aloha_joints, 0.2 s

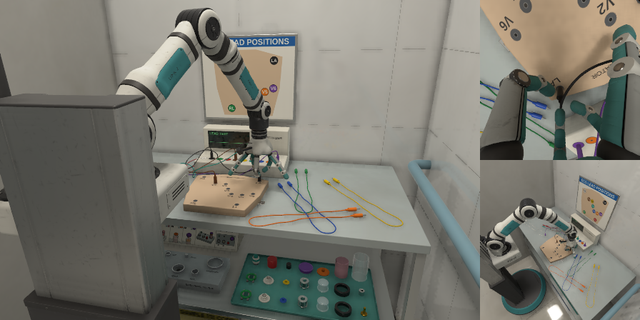R joints 22 46 92 0 42 -21, 599 -218 61, 0 0 -100, 100 -1 0, 35, tips 0 -26 133, 108 -35 134, 15 21 132, -14 20 132, -108 -35 133. Torso joints 753. Base. Camera -583 -429 570, 91 22 -35, 23 -97 -3
[0.384, 0.800, 1.609, -0.004, 0.732, -0.369, 0.22, 0.000, -0.026, 0.133, 0.108, -0.035, 0.134, 0.015, 0.021, 0.132, -0.014, 0.020, 0.132, -0.108, -0.035, 0.133, 0.753, 0.000, 0.000, 0.000]

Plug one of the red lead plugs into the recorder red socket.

[0.384, 0.801, 1.609, -0.004, 0.732, -0.369, 0.26, 0.000, -0.028, 0.133, 0.113, -0.037, 0.129, 0.016, 0.023, 0.133, -0.016, 0.022, 0.132, -0.113, -0.037, 0.129, 0.753, 0.000, 0.000, 0.000]
